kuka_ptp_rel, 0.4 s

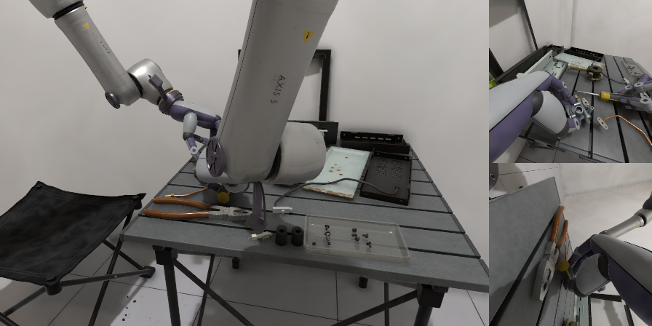R joints 20 87 94 -89 -44 -62, 530 -72 21, 61 40 -69, -41 90 16, 17, tips 12 35 136, 24 69 138, 6 67 138, -11 28 71. L joints 17 95 61 -112 -35 83, 602 62 23, -30 -55 -78, -88 48 0, 31, tips 17 -29 136, 24 -73 137, 5 -79 137, -11 -28 70. Camera 145 -487 320, 66 63 -40, 69 -72 -1

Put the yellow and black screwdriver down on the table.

R: PTP_REL {A1 -0.04, A2 0.15, A3 -0.13, A4 0.06, A5 0.00, A6 -0.04}
R: GRIP(20.5)
R: SET_thumb({thumb_x -1.0, thumb_y -4.2, thumb_z 0.9})
R: SET_index({index_x 0.2, index_y 3.4, index_z 0.2})
R: SET_middle({middle_x 0.0, middle_y 4.4, middle_z 0.6})
L: PTP_REL {A1 0.00, A2 -0.02, A3 0.05, A4 0.05, A5 0.01, A6 -0.06}
L: GRIP(15.3)
L: SET_thumb({thumb_x 0.0, thumb_y -1.1, thumb_z -0.1})
